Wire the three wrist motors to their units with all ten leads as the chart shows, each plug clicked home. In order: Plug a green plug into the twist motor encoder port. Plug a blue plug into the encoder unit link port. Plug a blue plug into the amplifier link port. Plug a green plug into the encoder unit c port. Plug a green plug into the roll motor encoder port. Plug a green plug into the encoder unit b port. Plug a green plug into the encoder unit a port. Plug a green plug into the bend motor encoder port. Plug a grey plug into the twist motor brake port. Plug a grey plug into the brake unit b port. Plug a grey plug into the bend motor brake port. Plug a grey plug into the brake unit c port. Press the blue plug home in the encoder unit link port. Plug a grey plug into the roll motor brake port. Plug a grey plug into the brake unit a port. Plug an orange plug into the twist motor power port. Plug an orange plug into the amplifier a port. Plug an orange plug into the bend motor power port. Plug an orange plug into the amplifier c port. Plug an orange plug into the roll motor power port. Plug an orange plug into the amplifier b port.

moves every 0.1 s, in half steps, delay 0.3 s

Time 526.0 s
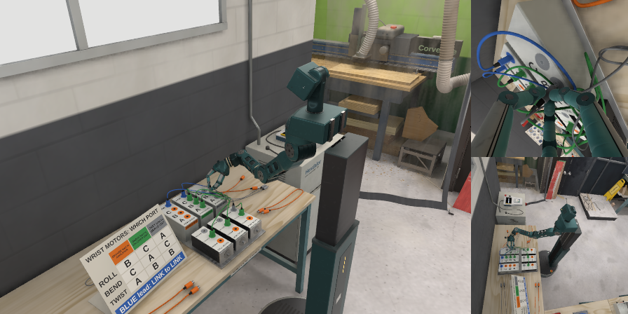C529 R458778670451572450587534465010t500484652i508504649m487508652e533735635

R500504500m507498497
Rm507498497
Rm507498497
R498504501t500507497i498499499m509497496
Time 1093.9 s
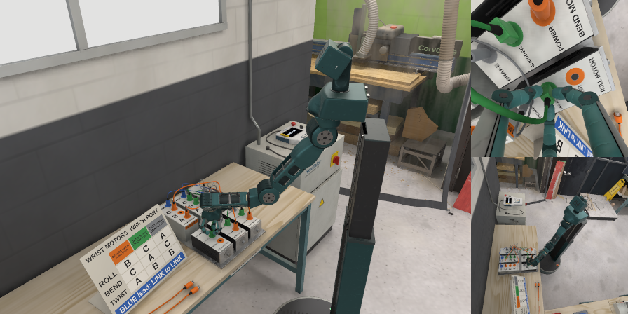C529 R464786589497600502481502402023t500478651i512507651m479512652e527720572

R496472502
R496474502t500499500
R496474502500498500500
R496470500501496502500
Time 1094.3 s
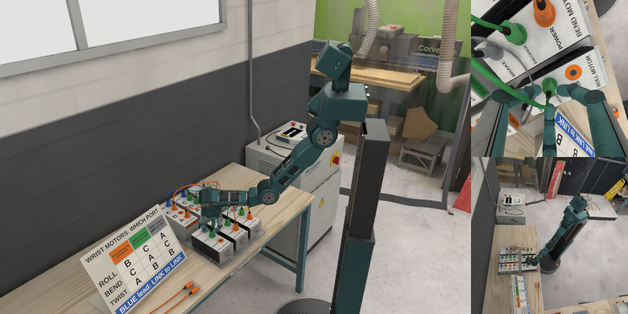C529 R463781589497600502481502402030t500476652i520511652m479512653e527720572

R495464498504494505500
R494462496505492507500
R493464494505490507500
R492468490505488507500
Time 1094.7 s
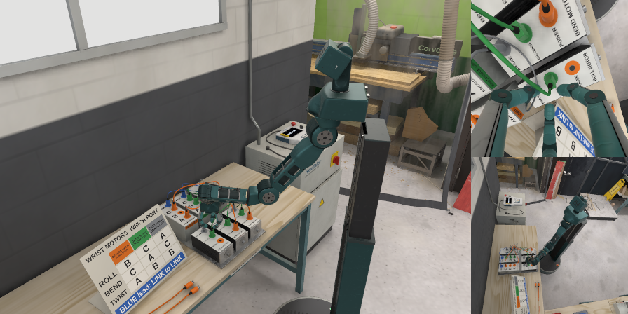C529 R462775589496600503483502401031t500476652i520512652m479512653e527720572

R491474489506486510500
R490478487507484512500
R491480484509482511500
R489478485509482511500
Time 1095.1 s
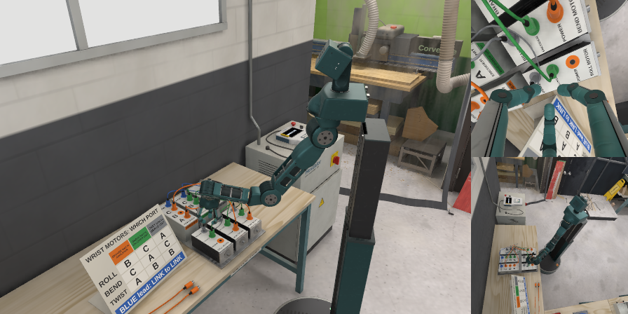C529 R460767588490599506491505401032t500476652i520512652m479512653e529721571

R490480487507484512500
R494488492
hold
R500500500500500500500
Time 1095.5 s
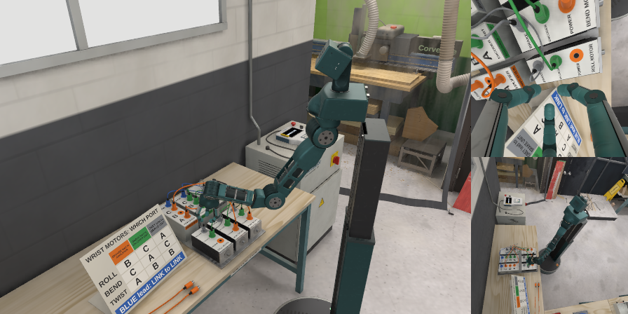C529 R458763585480598510503511401032t500476652i520512652m479512653e533724569

hold
hold
R501500502
B500500502
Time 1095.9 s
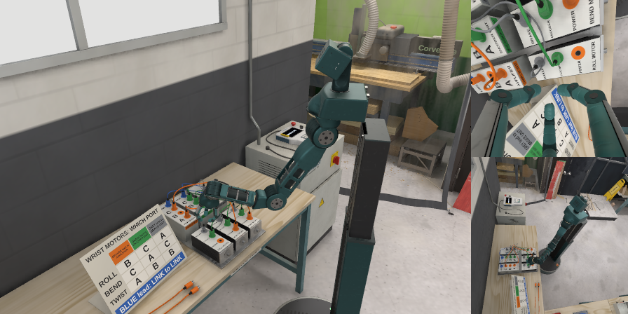C529 R458762584478597511505512401032t500476652i520512652m479512653e534725568

R500500504 B500500503
B500500505
R500500504 B500500506
R500500506500502500500 B500500507
R502500510 B500500508
R504500514500502500500 B500500509
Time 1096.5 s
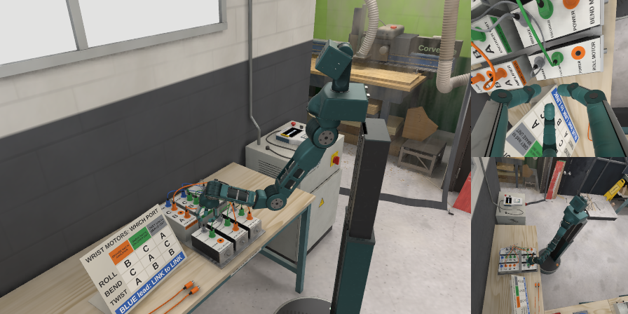C529 R457762584478597511506512401032t500476652i520512652m479512653e534725568

R502500514500504500500 B500500510
R502500516 B500500512
R501500519500504500500 B500500513
R502500521500504500500 B500500514
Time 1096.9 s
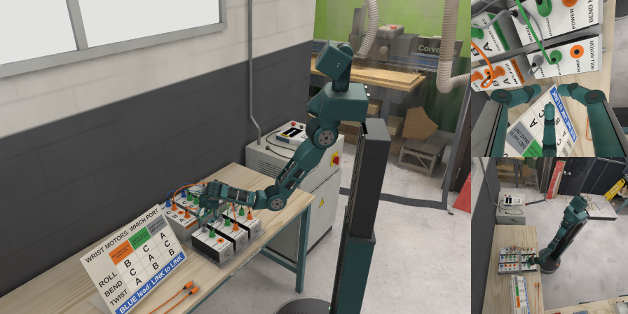C529 R457762583478597510507512401032t500476652i520512652m479512653e535725567

R501500523500506500500 B500500514
R503500527500506500500 B500500515
R503500529500506500500 B500500516
R503500529500506500500 B500500518
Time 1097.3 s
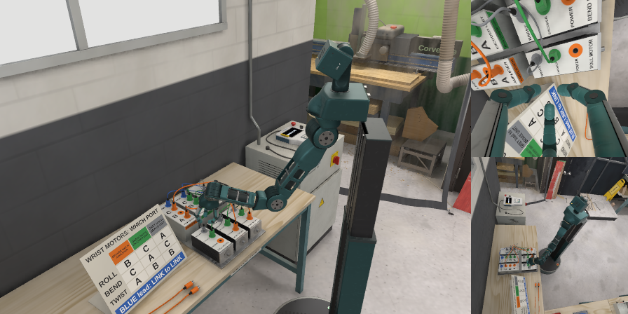C529 R457762581478597510507512401032t500476652i520512652m479512653e534725566

R503500529502506499500 B500500519
R505500533502506499500 B500500519
R504500535500506500500 B500500520
R505500537500508500500 B500500521
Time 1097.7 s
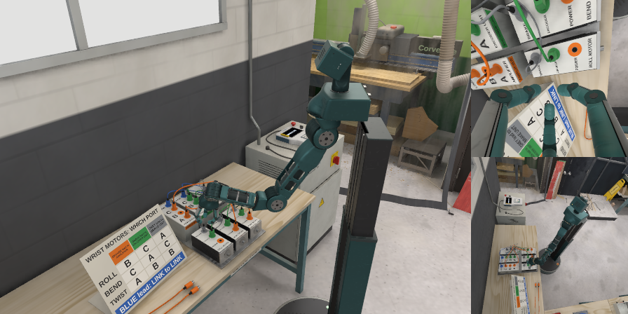C529 R457762580478597510508512401032t500476652i520512652m479512653e534725566

R503500538500508500500 B500500522
R503500540500508500500 B500500522
R503500540500508500500 B500500523
R504500542501508502500 B500500523
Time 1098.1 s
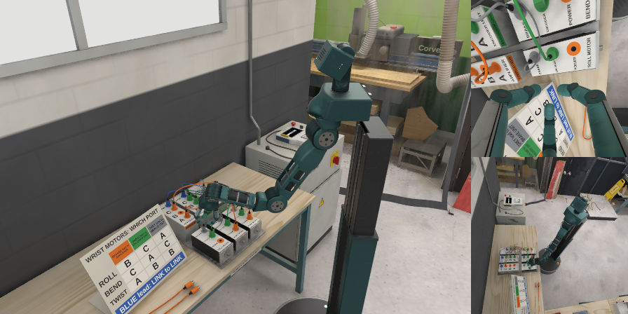C529 R457762579478597510509512401032t500476652i520512652m479512653e535725564

R505500543501510502500 B500500524
R504500546500510500500 B500500524
R504498546500510500500 B500500525
R504498546502510499500 B500500525
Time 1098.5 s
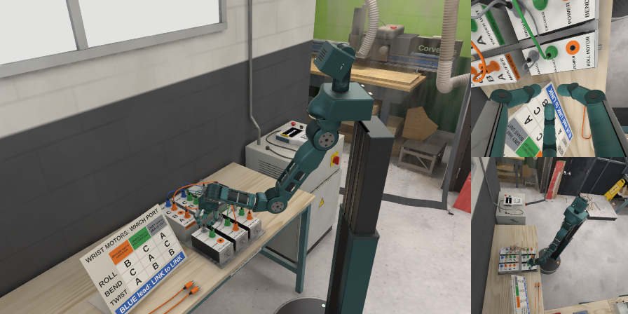C529 R457762578477597510509512401032t500476652i520512652m479512653e535725563

R504500546502510499500 B500500525
R505500548500510500500 B500500525
R505500548500510500500 B500500526
R505500548500510500500 B500500526
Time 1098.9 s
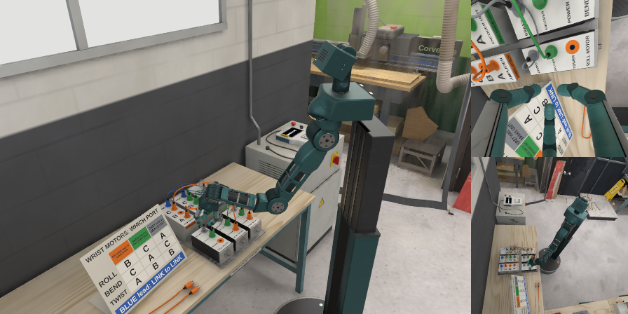C529 R457762578478597510509512401032t500476652i520512652m479512653e535725562

R503500549500510500500 B500500526
R504500550500510500500 B500500525
R505500550500510500500 B500500525
R505500550500510500500 B500500526
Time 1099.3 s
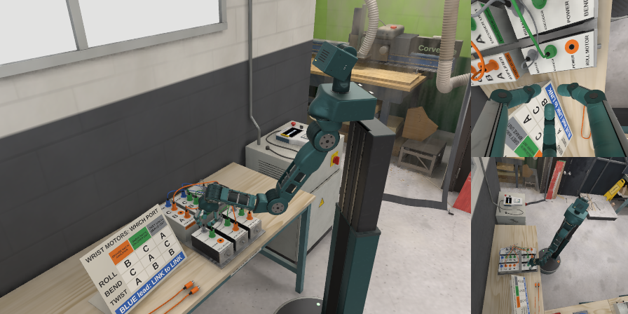C529 R457762578478597510510512401032t500476652i520512652m479512653e535725561

R505500548502510499500 B500500526
R504500546502510499500 B500500525
R505500548500510500500 B500500524
R503500549500510500500 B500500524
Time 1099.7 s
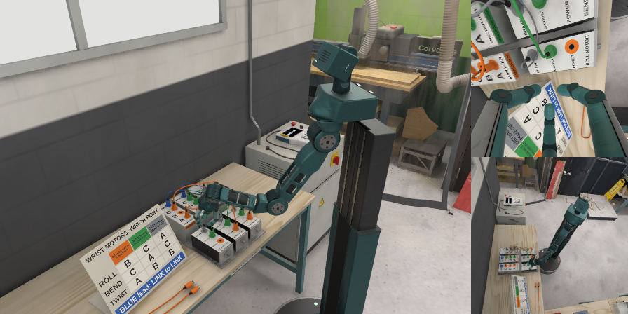C529 R457762578478597509510512401032t500476652i520512652m479512653e535725560

R505500548501510502500 B500500524
R504500546501510502500 B500500524
R506500545500508500500 B500500523
R503500544500508500500 B500500522
